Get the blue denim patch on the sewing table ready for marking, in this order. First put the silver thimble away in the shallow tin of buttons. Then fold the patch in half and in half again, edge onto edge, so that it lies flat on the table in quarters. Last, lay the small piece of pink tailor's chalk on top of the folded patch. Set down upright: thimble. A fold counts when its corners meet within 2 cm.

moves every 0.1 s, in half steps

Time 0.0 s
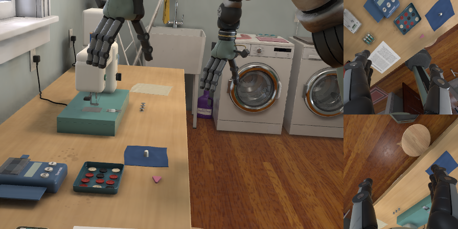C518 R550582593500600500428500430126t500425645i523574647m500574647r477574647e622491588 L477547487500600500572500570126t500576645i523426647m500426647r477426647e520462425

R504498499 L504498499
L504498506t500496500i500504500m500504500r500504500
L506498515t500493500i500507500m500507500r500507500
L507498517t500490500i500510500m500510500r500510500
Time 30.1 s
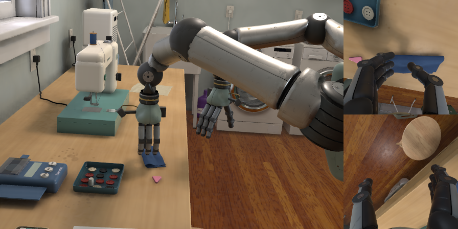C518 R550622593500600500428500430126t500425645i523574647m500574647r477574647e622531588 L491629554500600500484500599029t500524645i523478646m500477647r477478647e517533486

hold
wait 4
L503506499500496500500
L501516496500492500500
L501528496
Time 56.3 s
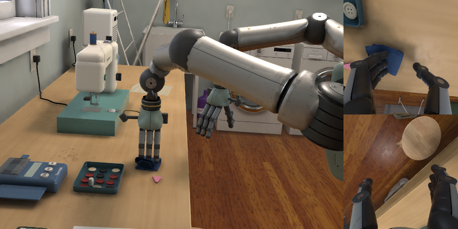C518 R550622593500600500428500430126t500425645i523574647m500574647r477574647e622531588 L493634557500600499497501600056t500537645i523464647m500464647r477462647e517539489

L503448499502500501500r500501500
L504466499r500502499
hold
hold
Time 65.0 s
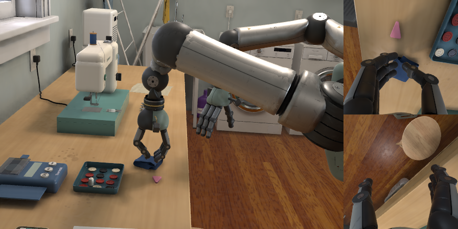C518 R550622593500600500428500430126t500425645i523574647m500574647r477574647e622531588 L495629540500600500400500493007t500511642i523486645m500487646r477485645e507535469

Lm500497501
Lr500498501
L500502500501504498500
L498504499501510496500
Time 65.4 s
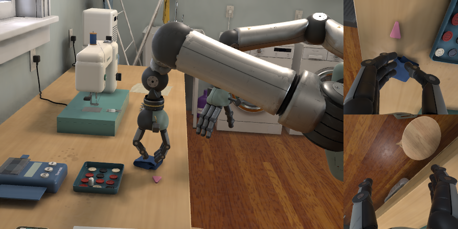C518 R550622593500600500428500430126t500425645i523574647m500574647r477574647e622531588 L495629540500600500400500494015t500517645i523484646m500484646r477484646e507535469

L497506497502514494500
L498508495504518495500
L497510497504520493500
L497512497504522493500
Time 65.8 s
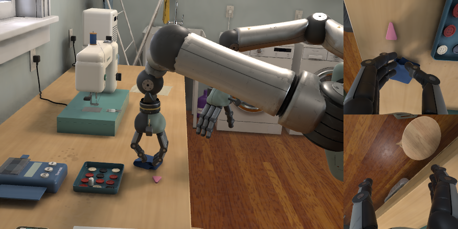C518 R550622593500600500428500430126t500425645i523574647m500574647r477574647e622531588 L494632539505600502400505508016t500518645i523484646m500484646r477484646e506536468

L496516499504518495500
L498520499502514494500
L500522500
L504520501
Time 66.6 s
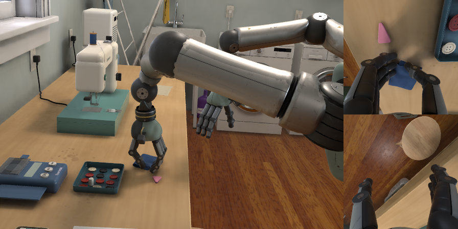C518 R550622593500600500428500430126t500425645i523574647m500574647r477574647e622531588 L494637540509600502402508518016t500517645i523484646m500484646r477484646e506539469

L503504499508500494500
L501506496508500494500
L501506496508500494500t500502501
hold
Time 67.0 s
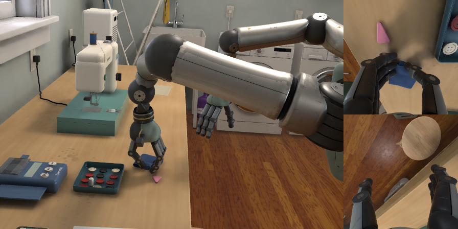C518 R550622593500600500428500430126t500425645i523574647m500574647r477574647e622531588 L493637540512599509402510519015t500517644i523484646m500484646r477483646e504541464

hold
L504506499t500503502
Lt500504502
Lt500501501i500501500m500501500r500501500
Lt500497501i500505500m500505500r500505500
hold
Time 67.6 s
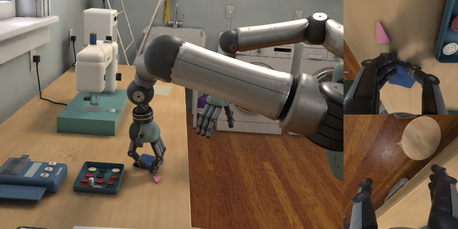C518 R550622593500600500428500430126t500425645i523574647m500574647r477574647e622531588 L493637540513599510402511519013t500516644i523485647m500485647r477485647e504541464

Lt500496501i500505500m500505500r500505500
Lt500498500i500501500m500501500r500501500
Lt500493498i500504499m500504499r500504499
Lt500489495i500506498m500506498r500506498
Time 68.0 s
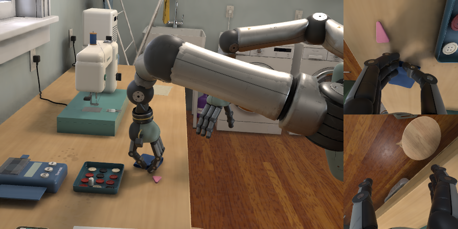C518 R550622593500600500428500430126t500425645i523574647m500574647r477574647e622531588 L493637540513599510402511519005t500512644i523489646m500489647r477489646e504541464

hold
Lt500494498
Lt500498500
Lt500500501i500501500m500502499r500500501
Lt500501501
Lt500502501i500500501m500502500r500499501
L501500498t500503501m500501500
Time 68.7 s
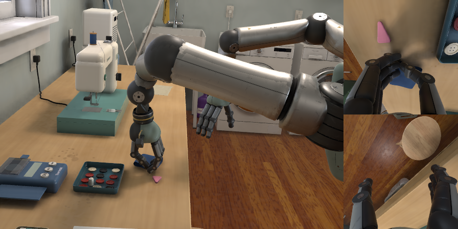C518 R550622593500600500428500430126t500425645i523574647m500574647r477574647e622531588 L494638540513599509402511519000t500506643i523492645m500491646r477493646e504541464

L501490498r500498500
L503476499499500504500t500503502i500500501e506482506
L506466502494500511500i500499501e514470522
L509464503488500515500t500502501
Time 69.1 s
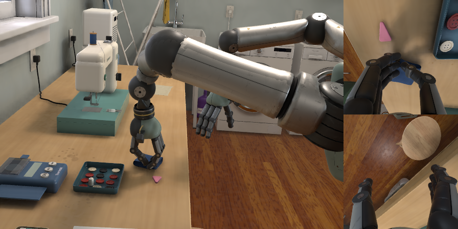C518 R550622593501600500428500430126t500425645i523574647m500574647r477574647e622531588 L493635540511599508402510519000t500509644i523492646m500491646r477492646e505537465

L509470505488500515500t500502501i500499500m500498500r500498501
L507478504491500514500i500499500
L504488501495500509500
L503494499t500501500
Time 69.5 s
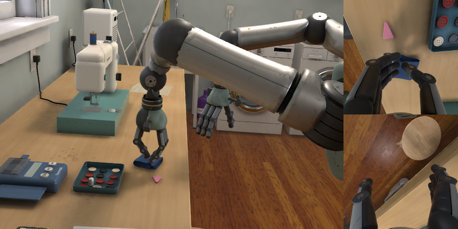C518 R550622593500600500428500430126t500425645i523574647m500574647r477574647e622531588 L494629541501600501402500519003t500511645i523491647m500490646r477490647e508533470

hold
L502498501500506500500t500503500i500498500m500498500r500498500
L502498507500520500500t500503500i500497500
L504498512500538500500r500498500
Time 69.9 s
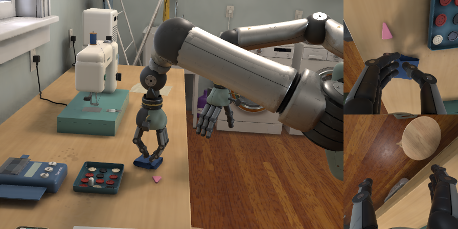C518 R550622593500600500428500430126t500425645i523574647m500574647r477574647e622531588 L494629541500600501402500522006t500512645i523490647m500489646r477489647e509532471

L505498516502552501500
L505498521501562503500
L505498521499566502500
L505498523500566500500
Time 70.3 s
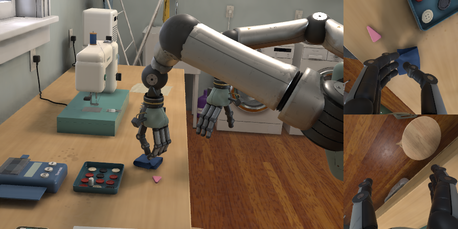C518 R550622593500600500428500430126t500425645i523574647m500574647r477574647e622531588 L495629546500600500424500565008t500514645i523488647m500488646r477488647e512531476

L505498521502566501500e514502528
L505498523502568501500e514504528
L505498521499568502500e514510528
L505498521501568503500e514510528
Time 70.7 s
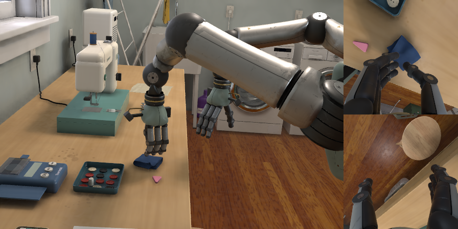C518 R550622593500600500428500430126t500425645i523574647m500574647r477574647e622531588 L496629550500600500459500591008t500514645i523488647m500488646r477488647e514531481

L505498523502568501500e512514527
L505498523500566500500e515512531
L505502521500562500500e518510534
L507506523502554501500e517514531
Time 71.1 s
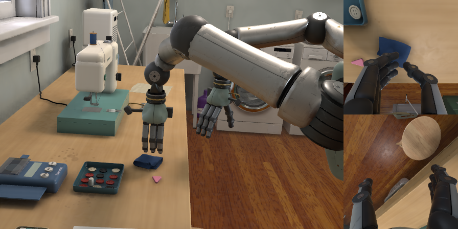C518 R550622593500600500428500430126t500425645i523574647m500574647r477574647e622531588 L497629555500600500508500600008t500514645i523488647m500488646r477488647e517532486

L507510523501538503500e515522531
L506510519499522502500
L503506510500510500500
hold
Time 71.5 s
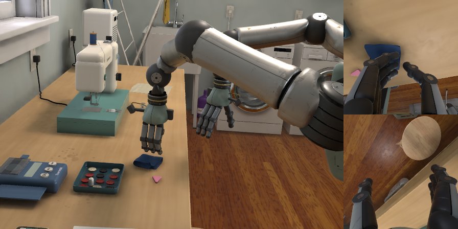C518 R550622593500600500428500430126t500425645i523574647m500574647r477574647e622531588 L497631560500600500533500594008t500514645i523488647m500488646r477488647e520535491

hold
hold
L503506499
L504514499
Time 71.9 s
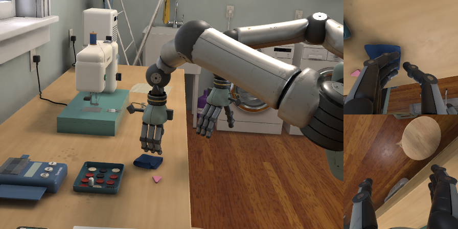C518 R550622593500600500428500430126t500425645i523574647m500574647r477574647e622531588 L497632560500600500533500594008t500514645i523488647m500488646r477488647e519535491

L504516499
L502514501500496500500
L501510504500490500500
L502506507500484500500
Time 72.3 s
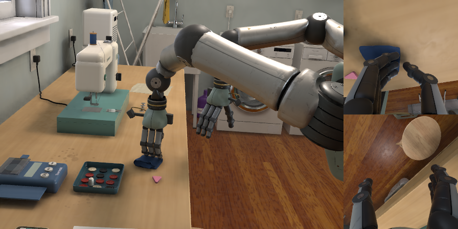C518 R550622593500600500428500430126t500425645i523574647m500574647r477574647e622531588 L498635561500600500530500595008t500514645i523488647m500488646r477488647e520538492

L504502508500482500500
L502500505500482500500
L501498503
L502498501500496500500
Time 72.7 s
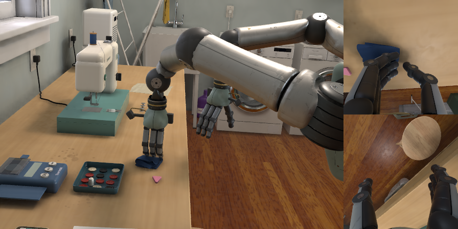C518 R550622593500600500428500430126t500425645i523574647m500574647r477574647e622531588 L498636563500600500519500598008t500514645i523488647m500488646r477488647e520539493

hold
hold
hold
hold
L501490496501502503500
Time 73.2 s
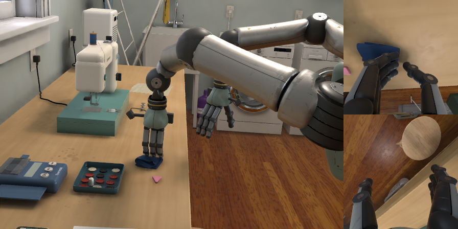C518 R550622593500600500428500430126t500425645i523574647m500574647r477574647e622531588 L498636563500600500518500598008t500514645i523488647m500488646r477488647e521539494

L502484494501506503500
L502488488500514500500
L501498485500518500500
L501508490500512500500
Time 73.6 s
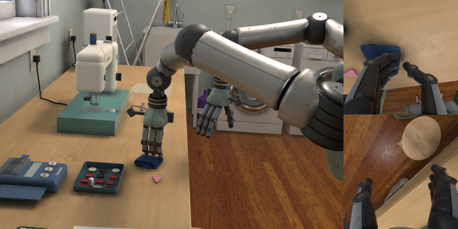C518 R550622593500600500428500430126t500425645i523574647m500574647r477574647e622531588 L498634561499600500527500596008t500514645i523488647m500488646r477488647e519537491

L501512496
L502510501500494500500
L502502505500486500500
L502500505500482500500
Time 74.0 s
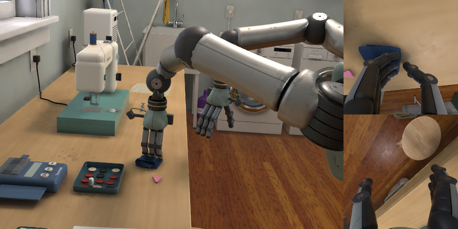C518 R550622593500600500428500430126t500425645i523574647m500574647r477574647e622531588 L498636562500600500522500598008t500514645i523488647m500488646r477488647e520539492

L503500503500482500500
L501500504500482500500
L501500504500482500500
hold
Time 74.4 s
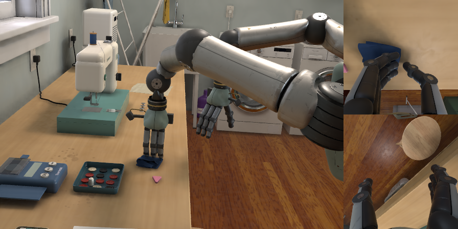C518 R550622593500600500428500430126t500425645i523574647m500574647r477574647e622531588 L497636563500600500509500600008t500514645i523488646m500488646r477488647e520540494

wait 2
L503500499
L503502499502498501500
L503504499
L501504498
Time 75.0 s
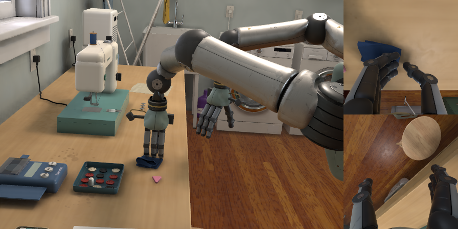C518 R550622593500600500428500430126t500425645i523574647m500574647r477574647e622531588 L498637563499600501508499600008t500514645i523488646m500488646r477488647e520541493

hold
hold
L503488499
L501474496i500499501
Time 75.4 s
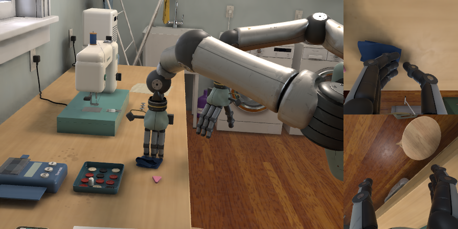C518 R550622593500600500428500430126t500425645i523574647m500574647r477574647e622531588 L498636563499600501508500600009t500514645i523488646m500488646r477488647e520540493

L501454490
L499444478
L495460452
L491482429i500501499
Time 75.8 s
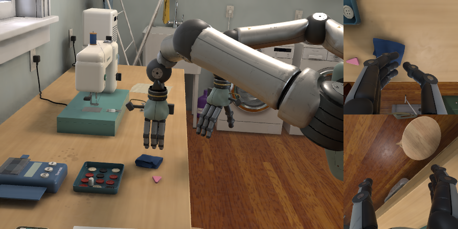C518 R550622593500600500428500430126t500425645i523574647m500574647r477574647e622531588 L497627560499600501508499600009t500514645i523487647m500488646r477488647e517534487

L485494421
L486498423
L491498435
L495498454
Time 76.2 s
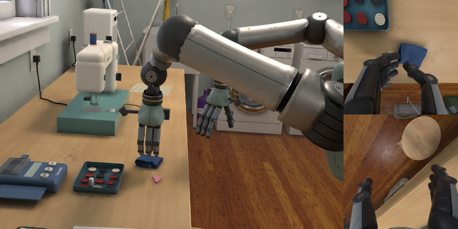C518 R550622593500600500428500430126t500425645i523574647m500574647r477574647e622531588 L494626542499600501508499600009t500514645i523488646m500488646r477488647e509531471

L498498476
L501498492498500499500
hold
hold
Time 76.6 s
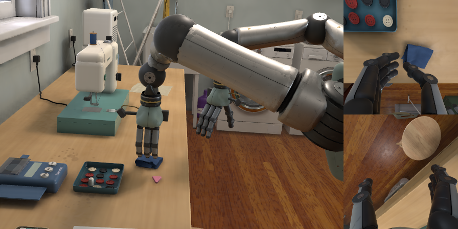C518 R550622593500600500428500430126t500425645i523574647m500574647r477574647e622531588 L493626539500600501508499600009t500514645i523488646m500488646r477488647e508531468

Lt500511500i500493500m500504500r500494499
Li500492501r500493500
Lt500512500i500488503r500488503
Lt500509500i500488503r500488503
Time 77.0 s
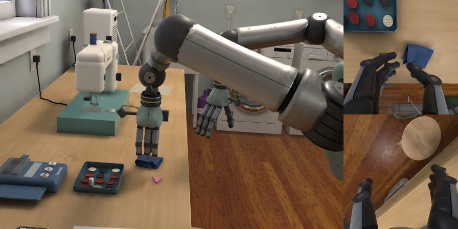C518 R550622593500600500428500430126t500425645i523574647m500574647r477574647e622531588 L493626539500600500508500600015t500523645i523480647m500491646r477481647e508531469

Li500487502r500487502
Li500487502r500487502
Li500487501r500487501
Li500487501r500487501
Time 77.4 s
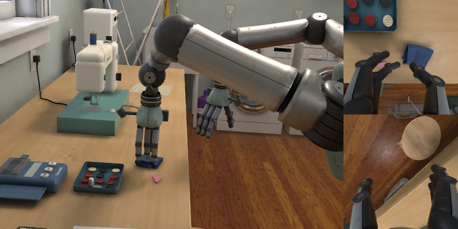C518 R550622593500600500428500430126t500425645i523574647m500574647r477574647e622531588 L493626539500600500508500600020t500529645i523464650m500492646r477465650e508531469

Li500487500r500487500
Li500487499r500487499
Li500487499r500487499
Li500487498r500487498
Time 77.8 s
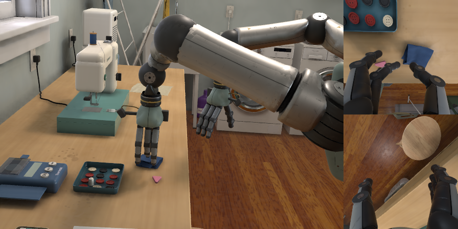C518 R550622593500600500428500430126t500425645i523574647m500574647r477574647e622531588 L493626539500600500508500600020t500529645i523449650m500492646r477449650e508531469

L503500499500498500500i500488498r500489498
L504500499500484500500i500491499r500491499
L504502499501466498500i500493499
L504504499499448497500i500494499r500495500
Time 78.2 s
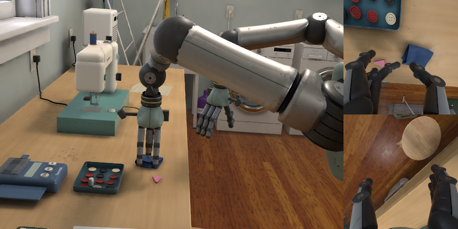C518 R550622593500600500428500430126t500425645i523574647m500574647r477574647e622531588 L493627539500600500496500600020t500529645i523436649m500492646r477437648e508532468

L506504500499438497500i500495499r500495499
L508504501497434497500i500495499r500495499
L508504501498432495500i500496499r500495499e502506511
L508506501498432495500i500496499e505498510
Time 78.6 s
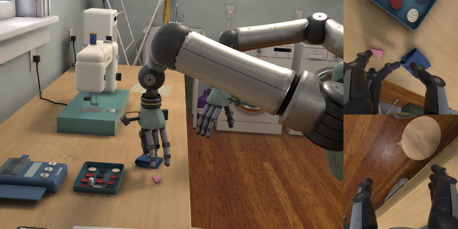C518 R550622593500600500428500430126t500425645i523574647m500574647r477574647e622531588 L494628539503600500455502589020t500529645i523430648m500492646r477432648e507535469

L506504500497432497500i500496499r500496499
L508504501497434497500r500497499e501508509
L506506500497434497500e502504511
L506504500494436498500
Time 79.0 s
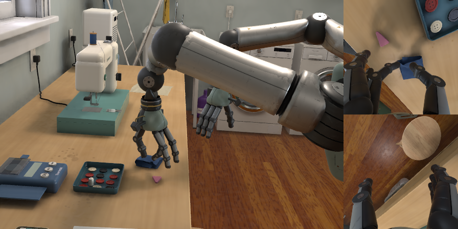C518 R550622593500600500428500430126t500425645i523574647m500574647r477574647e622531588 L496630540506600500413505550020t500529645i523426647m500492646r477427647e507535470

L508504501494442498500r500499500e502508511
L506502500496454499500e504500508
L504502499498466499500
L504500499499482497500
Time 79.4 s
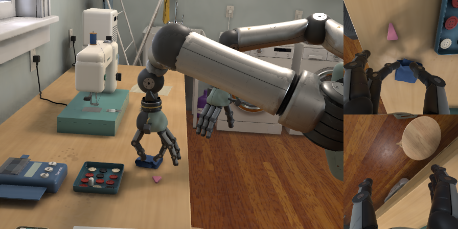C518 R550622593500600500428500430126t500425645i523574647m500574647r477574647e622531588 L497631540507600499401507515020t500529645i523426647m500492646r477426646e507536470

hold
L503498499500500500500
L503498499
L503500499
